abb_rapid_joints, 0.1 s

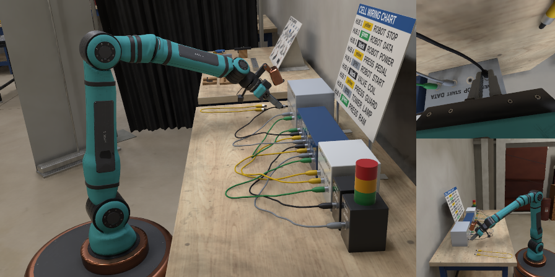R joints -35 3 109 -42 33 59, 713 361 60, 72 7 -69, -9 100 0, 13. Base. Camera 674 -1350 608, -14 92 -37, 99 12 -8
MoveAbsJ [-35.1,2.7,109.4,-41.7,32.5,58.6], vmax, fine, tool0;
g_MoveTo 13.1;
Set_base [0.0,0.0,0.0];

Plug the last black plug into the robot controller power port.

MoveAbsJ [-34.8,3.2,108.9,-41.6,32.3,58.3], vmax, fine, tool0;
g_MoveTo 0.3;
Set_base [-0.1,0.0,0.0];
